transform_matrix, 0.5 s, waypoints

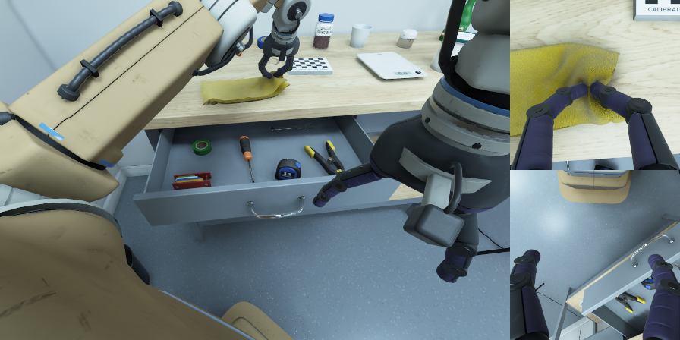R 284 12 257, 0 0 -100, 0 100 0, 126, tips 0 -74 146, 0 74 147. L 657 412 206, 36 34 -87, 68 -74 -1, 1, tips 0 2 145, 0 -16 145. Camera 100 51 495, 53 42 -74, 62 -79 0
right matrix: -1.000 -0.001 -0.003 0.284 -0.001 1.000 -0.002 0.012 0.003 -0.002 -1.000 0.257; gripper: 0.126; thumb: 0.000 -0.074 0.146; index: 0.000 0.074 0.147
left matrix: 0.641 0.675 0.364 0.657 0.583 -0.737 0.341 0.412 0.499 -0.006 -0.866 0.206; gripper: 0.001; thumb: 0.000 0.002 0.145; index: 0.000 -0.016 0.145

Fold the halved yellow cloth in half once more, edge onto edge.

right matrix: -1.000 0.000 -0.002 0.284 0.000 1.000 -0.001 0.011 0.002 -0.001 -1.000 0.258
left matrix: 0.635 0.674 0.377 0.604 0.596 -0.738 0.316 0.461 0.491 0.024 -0.871 0.248; gripper: 0.000; thumb: 0.000 -0.021 0.130; index: 0.000 0.019 0.125
